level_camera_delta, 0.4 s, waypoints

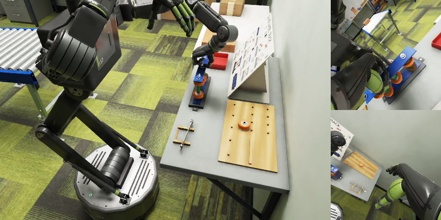R 3 317 707, 0 100 0, 96 0 -27, 96, tips 15 -12 123, 21 106 124, 4 106 125, -13 107 122, -28 104 102. L 146 655 1020, 0 100 0, 85 0 -53, 2, tips 18 -34 105, 19 -58 107, 6 -43 70, -10 -40 62, -21 -39 57. Base. Camera 1599, -2 67 75, 100 3 0

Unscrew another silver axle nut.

R500500500 L503500499500395500498t500494498i501507497m500500495r500500496l501499497 B500500500
